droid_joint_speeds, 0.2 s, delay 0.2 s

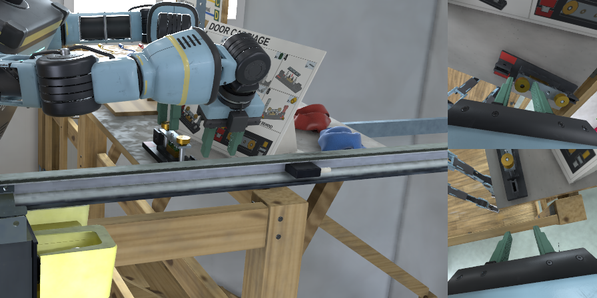R joints 125 32 -90 64 -63 95 -84, 594 -198 108, -18 33 -93, 88 48 0, 45. L joints 121 20 -83 100 96 -97 -58, 461 43 81, 0 0 -100, 66 -75 0, 38. Torso joints 410. Base. Camera 674 -1553 555, -5 95 -31, 99 8 8

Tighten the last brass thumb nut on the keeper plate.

[-0.07, -0.01, -0.02, -0.01, -0.01, -0.04, -0.03, 0.59, -0.01, 0.01, -0.11, -0.01, 0.02, 0.11, 1.83, 0.65, 0.021, 0.000, 0.000, 0.00]
